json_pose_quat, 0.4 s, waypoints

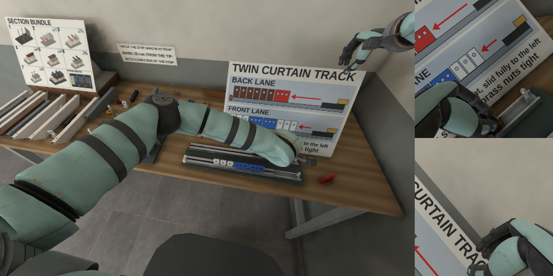R 615 -260 311, 21 2 -98, 98 8 21, 20, tips 13 23 105, 18 56 106, 3 55 105. L 480 -155 48, 1 -19 -98, -100 3 -2, 1, tips 12 -33 105, 17 -46 106, 4 -47 105. Base. Head 12 46. Camera 126 14 545, 60 14 -79, 20 -98 -2
{"right": {"position": [0.615, -0.260, 0.311], "rotation": [0.070, 0.673, 0.732, 0.076], "gripper": 0.020, "thumb": [0.013, 0.023, 0.105], "index": [0.018, 0.056, 0.106], "middle": [0.003, 0.055, 0.105]}, "left": {"position": [0.480, -0.155, 0.048], "rotation": [0.061, 0.693, -0.715, 0.073], "gripper": 0.001, "thumb": [0.012, -0.033, 0.105], "index": [0.017, -0.046, 0.106], "middle": [0.004, -0.047, 0.105]}, "base": [0.000, 0.000, 0.000], "head": [0.201, 0.800]}

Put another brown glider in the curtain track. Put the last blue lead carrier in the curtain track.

{"right": {"thumb": [0.013, 0.022, 0.104]}, "left": {"position": [0.479, -0.155, 0.047], "gripper": 0.010, "thumb": [0.012, -0.027, 0.105], "index": [0.017, -0.052, 0.106], "middle": [0.004, -0.053, 0.105]}, "head": [0.204, 0.799]}
